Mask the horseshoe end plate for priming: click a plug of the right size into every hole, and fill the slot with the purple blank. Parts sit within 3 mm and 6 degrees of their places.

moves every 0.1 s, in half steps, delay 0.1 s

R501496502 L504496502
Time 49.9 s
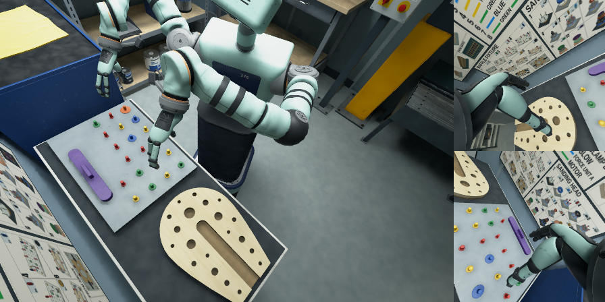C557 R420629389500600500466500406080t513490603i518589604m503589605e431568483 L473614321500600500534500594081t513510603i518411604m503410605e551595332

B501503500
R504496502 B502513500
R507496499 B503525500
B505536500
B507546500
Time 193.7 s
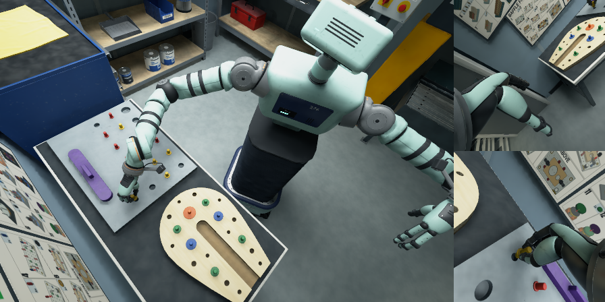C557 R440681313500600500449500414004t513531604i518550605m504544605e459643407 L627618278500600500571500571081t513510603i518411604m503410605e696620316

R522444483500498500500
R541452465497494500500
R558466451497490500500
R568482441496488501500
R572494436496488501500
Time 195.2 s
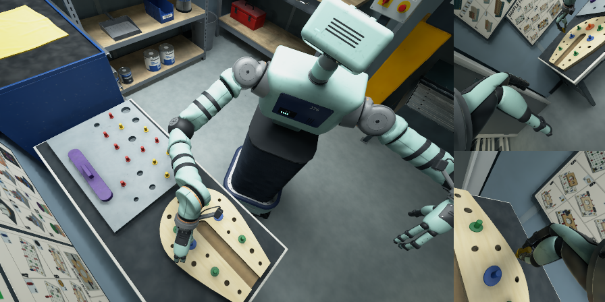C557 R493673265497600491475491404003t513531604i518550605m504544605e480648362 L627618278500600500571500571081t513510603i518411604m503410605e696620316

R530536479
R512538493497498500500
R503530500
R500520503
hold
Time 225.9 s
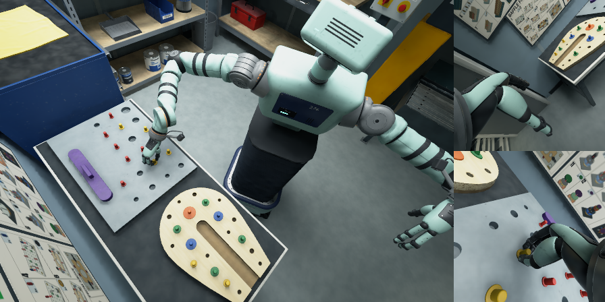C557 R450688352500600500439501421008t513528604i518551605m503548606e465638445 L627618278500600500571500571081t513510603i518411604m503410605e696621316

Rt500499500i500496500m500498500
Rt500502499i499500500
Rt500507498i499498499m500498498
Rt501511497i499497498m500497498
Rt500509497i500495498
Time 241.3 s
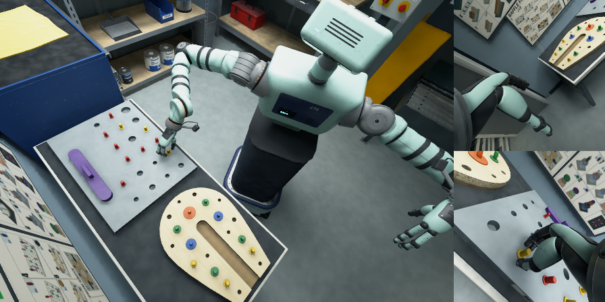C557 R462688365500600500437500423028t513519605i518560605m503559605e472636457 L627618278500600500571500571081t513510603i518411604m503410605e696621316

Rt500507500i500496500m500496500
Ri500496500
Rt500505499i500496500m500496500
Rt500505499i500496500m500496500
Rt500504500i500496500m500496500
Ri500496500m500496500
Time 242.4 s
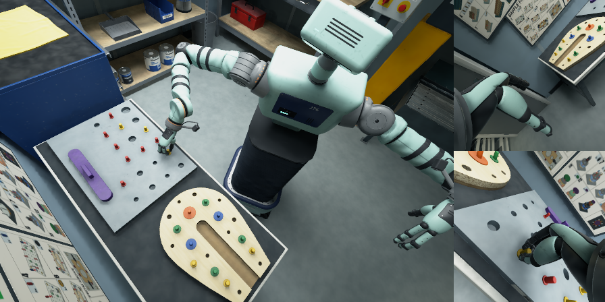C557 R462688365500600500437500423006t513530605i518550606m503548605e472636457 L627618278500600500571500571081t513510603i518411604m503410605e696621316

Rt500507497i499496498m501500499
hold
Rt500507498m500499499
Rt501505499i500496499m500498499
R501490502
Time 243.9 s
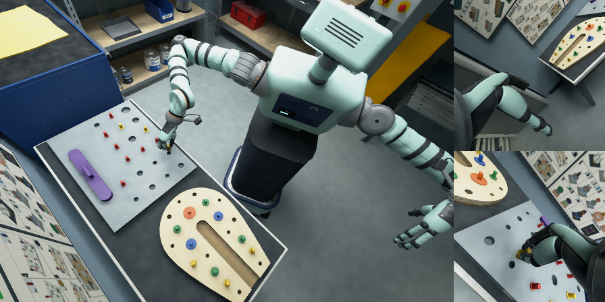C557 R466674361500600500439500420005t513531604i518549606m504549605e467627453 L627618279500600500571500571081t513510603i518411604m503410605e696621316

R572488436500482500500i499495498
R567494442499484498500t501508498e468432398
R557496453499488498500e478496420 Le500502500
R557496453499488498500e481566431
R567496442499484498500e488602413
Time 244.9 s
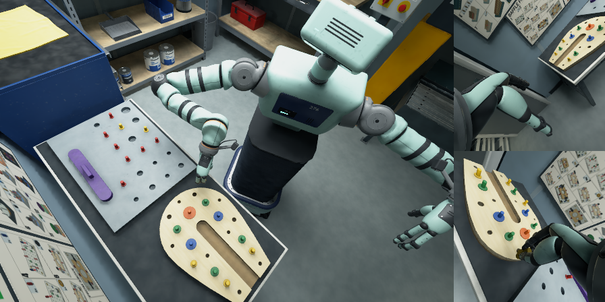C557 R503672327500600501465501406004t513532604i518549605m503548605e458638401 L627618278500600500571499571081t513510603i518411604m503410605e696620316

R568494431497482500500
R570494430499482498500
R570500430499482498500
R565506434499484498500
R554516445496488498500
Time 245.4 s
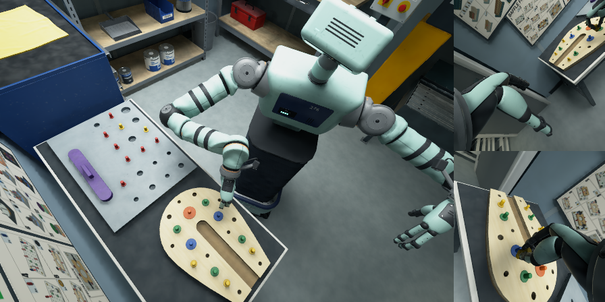C557 R524672305499600502483501401004t513532604i518549605m503548605e472647371 L627618278500600500571500571081t513510603i518411604m503410605e696620316

R539526459496490498500
R518536478
R505536493499498498500
R497528502
R495516504
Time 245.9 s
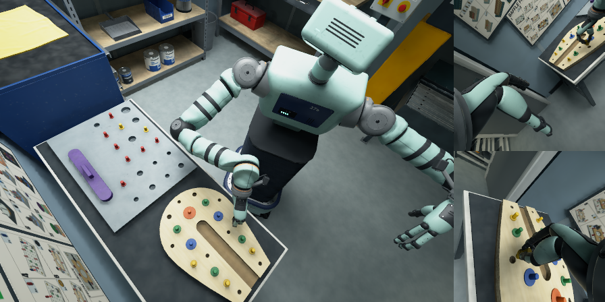C557 R532680297500600501490501401004t513532604i518548605m503548605e478652367 L627618278500600500571500571081t513510603i518411604m503410605e696620316

R497506502
R498500504
hold
hold
hold
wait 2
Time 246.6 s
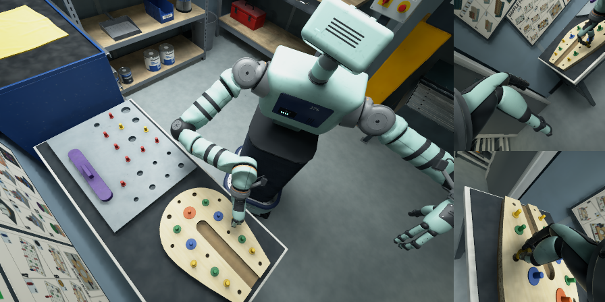C557 R531683297500600501490501401004t513532604i518548605m503548605e478654368 L627618278500600500571500571081t513510603i518411604m503410605e696620316

R498498501
hold
hold
hold
R500496503
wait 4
R501498504t500507497
R502498506
R501498507
R499498506
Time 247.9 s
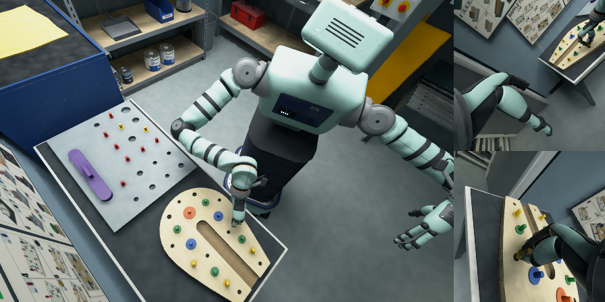C557 R531683298500600501490501401004t513532604i518548605m503548605e478654369 L627618278500600500571500571081t513510603i518411604m503410605e696620316

R500502503
R500504503
R500504503
R500506503
R500508503
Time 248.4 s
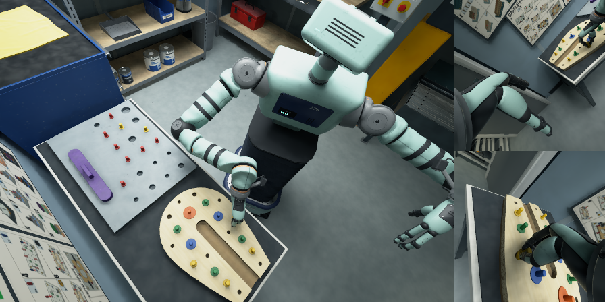C557 R531684298500600501490501401004t513532604i518548605m503548605e478655369 L627618278500600500571500571081t513510603i518411604m503410605e696620316

R498510504
R498508504
R500506503
hold
hold
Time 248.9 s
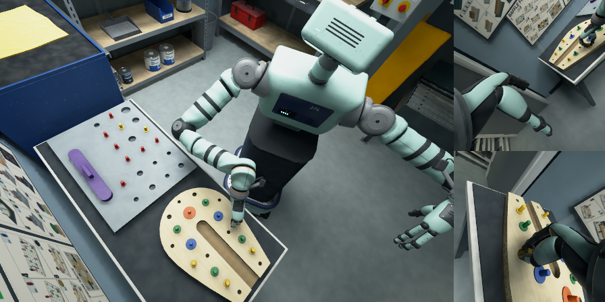C557 R531687298500600501490500401004t513532604i518548605m503548605e478656370 L627618278500600500571500571081t513510603i518411604m503410605e696620316

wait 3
Rt500506498m500497498
hold
hold
R498500501
R498504501
R500506503
R500508503
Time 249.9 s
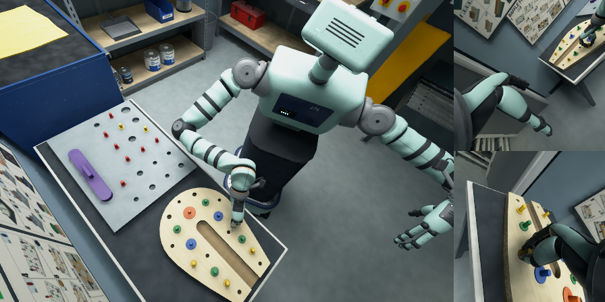C557 R531687298500600500490500401004t513531604i518548605m503548604e479656370 L627618278500600500571500571081t513510603i518411604m503410605e696620316

R500508503
hold
R498500504
R498496504
R498492504
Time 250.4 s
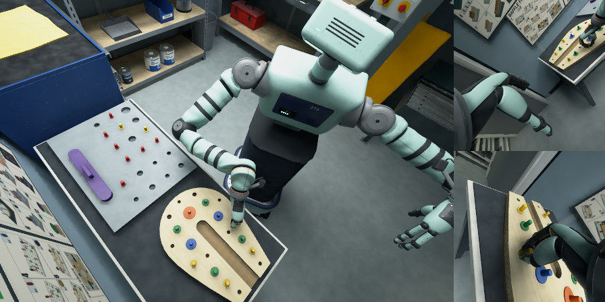C557 R531688298500600501490501400004t513532604i518548605m503548604e479657371 L627618278500600500571500571081t513510603i518411604m503410605e696621316

R500488503
R500488503
hold
hold
hold
hold
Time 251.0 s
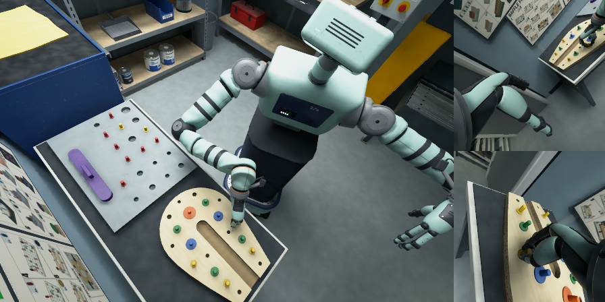C557 R532687298500600501490501401004t513532604i518548605m503549605e479656370 L627618278500600500571500571081t513510603i518411604m503410605e696620316

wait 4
Rt500504499i500497499m500498499
Rt500501500i500499500m500499500
Rt500499500i500501500m500501500
Rt500498500i500502500m500502500
Rt500498500i500502500m500502500
Rt500497500i500503500m500503500
Rt500492500i500508500m500507500
Rt500491500i500508500m500508500
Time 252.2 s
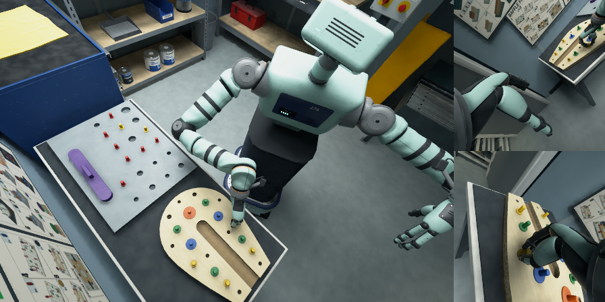C557 R531686298500600501490501401011t513528604i518552606m503552605e478656370 L627618278500600500571500571081t513510603i518411604m503410605e696620316

Rt500492500m501506500
Ri499503500
hold
hold
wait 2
R498488501
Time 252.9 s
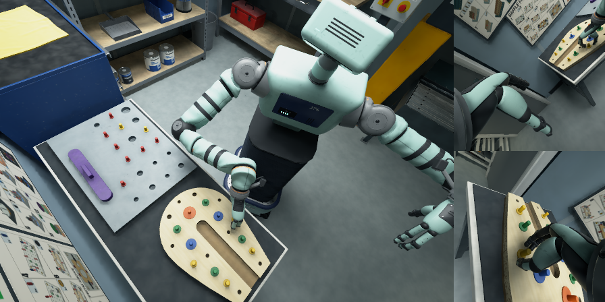C557 R531686298500600501490501401027t513519604i517559606m504559605e478656370 L627618278500600500571500571081t513510603i518411604m503410605e696620316

R497476502
R497466502
R495460504
R486458514500504500500
R473460527500508500500
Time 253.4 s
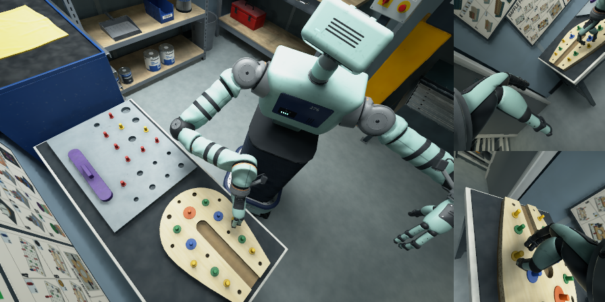C557 R530679299500600501490501401027t513519604i517559606m504559605e476652369 L627618278500600500571500571081t513510603i518411604m503410605e696620316

R453470544500512500500
R439484561500514500500
R429492568500516500500e455486579
R428496570500516500500e457484585
R428500570500516500500
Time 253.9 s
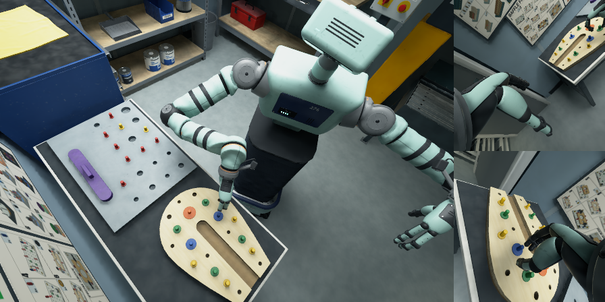C557 R517674311500600500479500402027t513519604i517559606m504559605e467648382 L627618278500600500571500571081t513510603i518411604m503410605e696620316

R428502567503518500500
R430500566503518500500
R432498569501518502500
R430496570501518502500
R429498571500518500500
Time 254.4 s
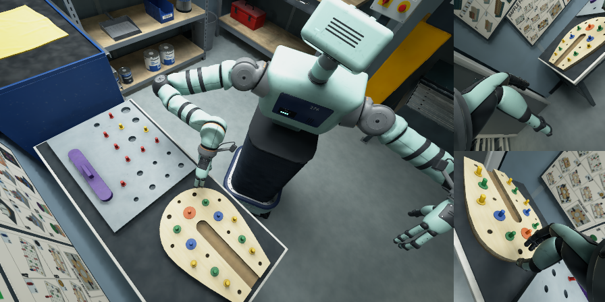C557 R498674330500600500463500407027t513519604i517559606m504559605e457637408 L627618278500600500571500571081t513510603i518411604m503410605e696621316

R427498573500518500500e501400596
R428498570501516502500e513366579
R442498556501512502500e520384551
R462498543503510500500e516468546
R464498538502510499500e514534560
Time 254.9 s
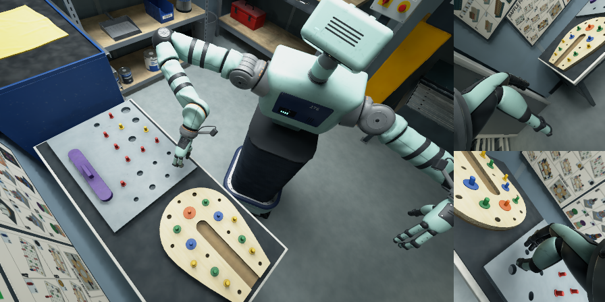C557 R479674347500600499450500414027t513519604i517559606m504559605e458607431 L627618279500600500571500571081t513510603i518411604m503410605e696621316

R455496543500510500500
R443494557501514502500
R435494569501516502500
R430494573501518502500
R430494570501518502500
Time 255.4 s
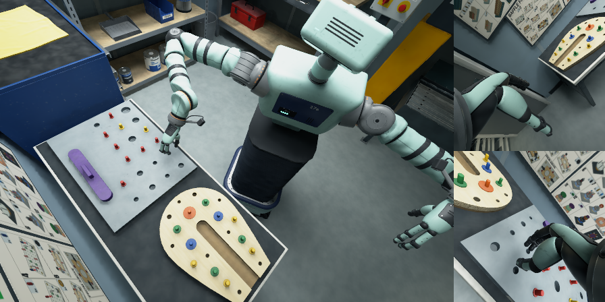C557 R466674361501600500440500420027t513519604i517559606m504559605e466620453 L627618279500600500571500571081t513510603i518411604m503410605e696621316

R428498564501518502500
R427502563501518502500e538526542
R430504566500518500500
R432504566500516500500
R439508561501514502500
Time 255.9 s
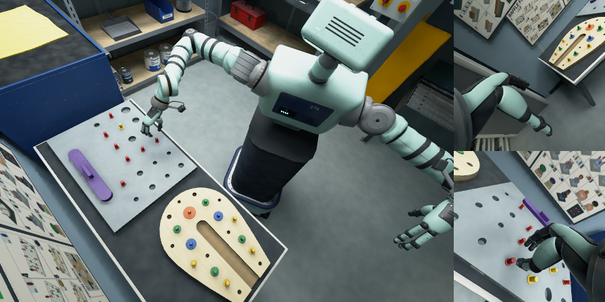C557 R446674379501600500428501431027t513519604i517559606m504559605e479627468 L627618278500600500571500571081t513510603i518411604m503410605e696621316

R447512552501514502500
R463522540501510502500
R479528525501506502500
R490526513
R498520504
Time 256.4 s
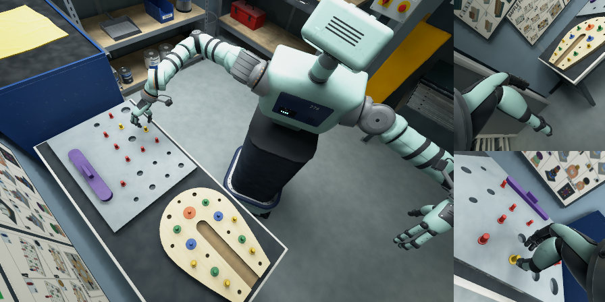C557 R433680392501600501421501439027t513519604i517559606m504559605e484631472 L627618278500600500571500571081t513510603i518411604m503410605e696621316

R501508502
hold
hold
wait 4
R503498500
hold
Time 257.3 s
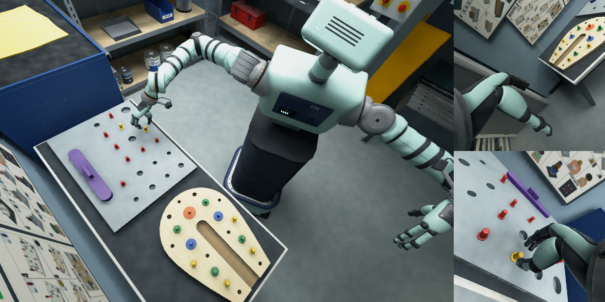C557 R433682392500600501421501439027t513519604i517559606m504559605e484632472 L627618278500600500571500571081t513510603i518411604m503410605e696621316

hold
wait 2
R498500501
R498506501
R498512501
R500516503
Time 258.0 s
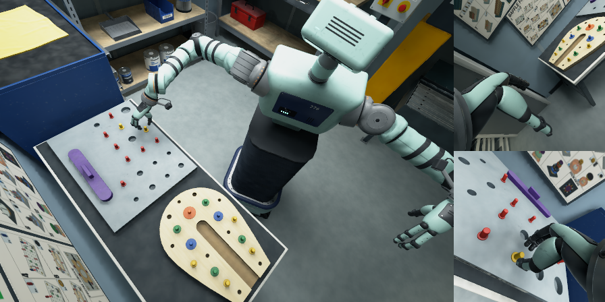C557 R432684392500600501421501439027t513519604i517559606m504559605e484633472 L627618278500600500571500571081t513510603i518411604m503410605e696621316

R500514503
R501512502
R503508500
R501504502
hold
